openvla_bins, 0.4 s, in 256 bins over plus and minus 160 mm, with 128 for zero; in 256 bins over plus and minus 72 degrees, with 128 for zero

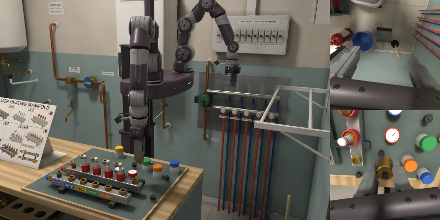R -100 171 1199, 0 96 29, 18 -28 94, 31. L 376 -136 1742, -1 96 28, 50 -24 83, 94. Base. Camera 1505, 0 -96 -28

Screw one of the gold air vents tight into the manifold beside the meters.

120 153 83 128 100 120 0 128 128 128 128 128 128 255 128 128 128
